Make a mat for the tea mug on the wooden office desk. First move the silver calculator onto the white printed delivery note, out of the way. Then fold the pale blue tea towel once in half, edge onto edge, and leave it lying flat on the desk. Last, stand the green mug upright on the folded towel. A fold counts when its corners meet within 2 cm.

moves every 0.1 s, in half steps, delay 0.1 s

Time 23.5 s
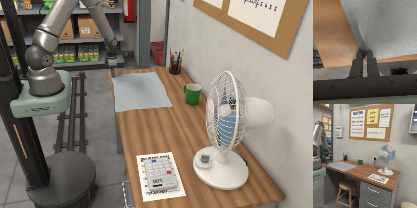C533 R438676593500600500522500402008e408539558

R502512487
R502512487
hold
R501512491
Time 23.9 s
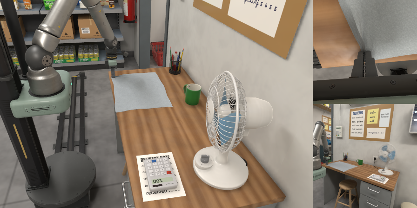C533 R438676591500600500522500402002e409539557

hold
R500512494
hold
R503496490
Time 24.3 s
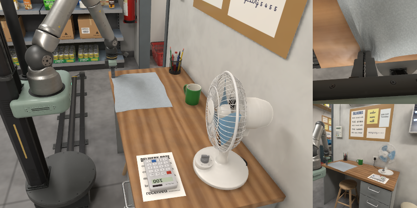C533 R438676591500600500522500402002e409538557

R510474486
R517444481
R521424471
R525418459
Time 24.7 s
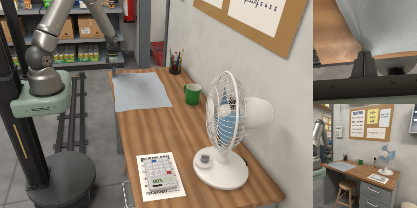C533 R441667587500600500522500402002e407535553

R528422447
R527428439
R528436430
R527446422
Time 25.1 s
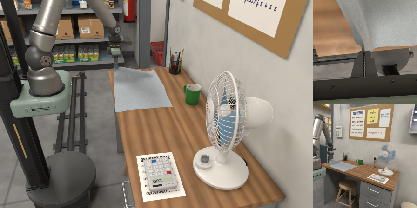C533 R447650575500600500522500402002e402525538

R527454418
R525466412
R524474408
R522486407500500500500
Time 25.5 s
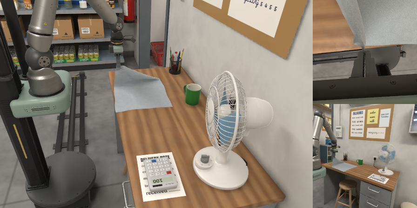C533 R453641556500600500522500402002e398519525

R521496405
R518506404
R516516405
R512526410
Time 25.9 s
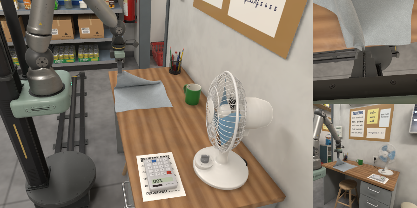C533 R457641534500600500522500402002e397517517

R510530422
R506526440
R503520463
R501512480
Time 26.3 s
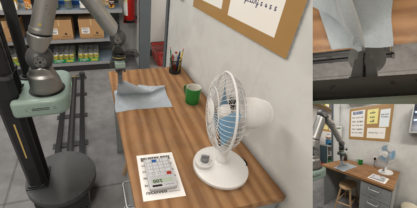C533 R459647519500600500522500402002e401518514

hold
hold
hold
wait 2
R498512488
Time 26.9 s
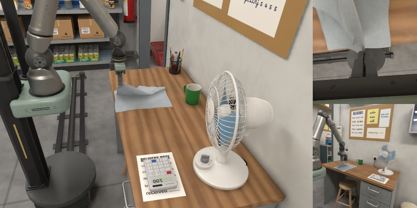C533 R459648517500600500522500402002e402519514

R495528474
R493544462
R492556454
R492564454
